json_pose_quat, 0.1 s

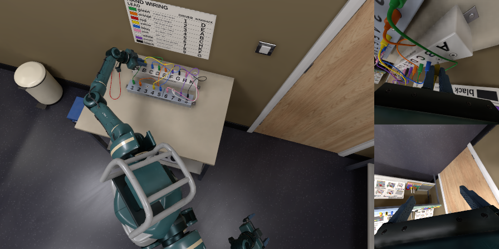R 410 -329 99, 71 0 -71, 0 100 0, 110. L 299 743 113, 70 -9 -71, 12 99 0, 13. Base. Camera 95 -113 1344, 19 30 -93, 89 -46 3
{"right": {"position": [0.410, -0.329, 0.099], "rotation": [0.383, -0.002, 0.924, 0.001], "gripper": 0.110}, "left": {"position": [0.299, 0.743, 0.113], "rotation": [0.382, 0.057, 0.922, -0.025], "gripper": 0.013}, "base": [0.000, 0.000, 0.000]}

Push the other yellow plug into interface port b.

{"left": {"position": [0.299, 0.744, 0.111], "rotation": [0.381, 0.057, 0.922, -0.025], "gripper": 0.000}}
